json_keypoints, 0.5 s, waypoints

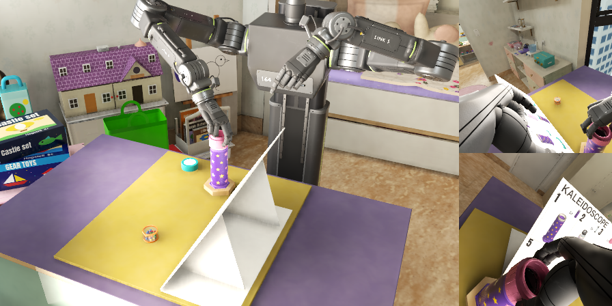R 456 -93 185, 0 -2 -100, 44 90 -2, 51, tips 12 7 104, 21 71 105, 5 70 105, -8 34 50, -17 33 46. L 464 86 386, -11 -49 -87, -98 20 1, 38, tips 12 -5 104, 13 -74 105, 5 -37 62, -9 -34 55, -19 -33 49. Base. Camera 1560 408 868, -79 -33 -52, -39 92 0
{"right": {"points": [456.1, -90.6, 305.4, 440.2, -124.4, 186.0, 471.1, -60.7, 184.9], "thumb": [11.9, 7.5, 104.5], "index": [20.6, 71.3, 105.1], "middle": [4.7, 70.5, 104.7], "ring": [-7.9, 33.9, 50.4], "little": [-17.5, 32.9, 45.6]}, "left": {"points": [477.5, 144.9, 490.3, 435.9, 92.2, 386.7, 492.4, 80.5, 386.1], "thumb": [12.2, -4.9, 104.5], "index": [12.9, -73.7, 105.3], "middle": [5.2, -36.6, 62.2], "ring": [-8.7, -34.3, 55.5], "little": [-18.6, -33.4, 49.4]}, "base": [0.0, 0.0, 0.000]}

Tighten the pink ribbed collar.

{"right": {"points": [455.0, -92.8, 305.3, 426.4, -94.5, 185.5, 482.2, -91.0, 185.2], "thumb": [14.0, 29.8, 101.5], "index": [19.2, 60.2, 104.3], "middle": [4.5, 60.1, 102.9], "ring": [-8.4, 34.4, 48.1], "little": [-17.6, 33.9, 43.6]}, "left": {"points": [477.9, 144.6, 490.4, 436.3, 92.0, 386.7, 492.9, 80.3, 386.1], "thumb": [12.6, -4.3, 104.5], "index": [12.9, -74.1, 105.3], "middle": [5.2, -36.8, 61.8], "ring": [-8.7, -34.3, 55.6], "little": [-18.4, -33.4, 49.4]}, "base": [-0.1, 0.0, 0.000]}
